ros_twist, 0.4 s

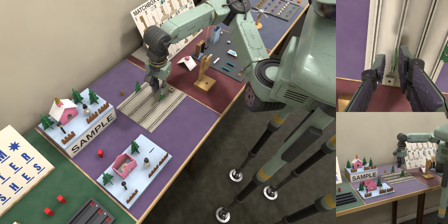R 609 54 119, 0 0 -100, 100 -2 0, 20. Base. Camera 305 590 827, 25 -52 -82, -90 -44 0

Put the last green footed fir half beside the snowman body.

twist: {linear: {x: 0.007, y: -0.063, z: -0.028}, angular: {x: 0.01, y: 0.00, z: -0.37}}
gripper: {position: 0.020}
cmd_vel: {linear: {x: 0.000, y: 0.000}, angular: {z: 0.000}}
